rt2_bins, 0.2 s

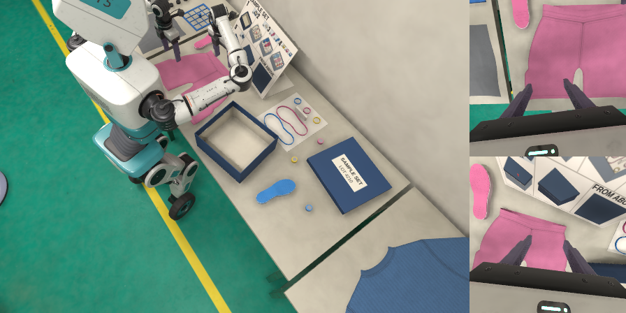R 519 -99 143, 7 -2 -100, -12 -99 1, 83. L 392 128 123, 1 0 -100, -13 -99 0, 83. Base. Camera -246 -801 1214, 34 27 -90, 65 -76 1

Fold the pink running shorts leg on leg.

0 134 150 120 128 126 125 99 123 139 122 129 129 125 99 128 128 128
